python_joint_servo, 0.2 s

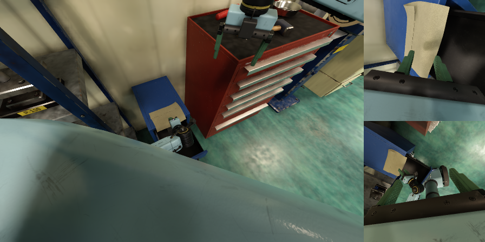R joints 97 10 -86 73 -85 97 -117, 499 -18 1044, 0 0 -100, 0 -100 0, 110. L joints 3 8 -41 85 -43 -81 2, 401 190 653, 55 54 -64, -45 -45 -77, 46. Torso joints 274. Camera 84 21 1289, 48 16 -86, 32 -95 0
right.servo_j([1.689, 0.182, -1.498, 1.277, -1.486, 1.694, -2.037])
right.gripper.move(0.110)
left.servo_j([0.059, 0.131, -0.718, 1.487, -0.747, -1.422, 0.041])
left.gripper.move(0.046)
torso.move(0.274)

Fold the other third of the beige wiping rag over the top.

left.servo_j([0.063, 0.100, -0.770, 1.378, -0.892, -1.423, 0.163])
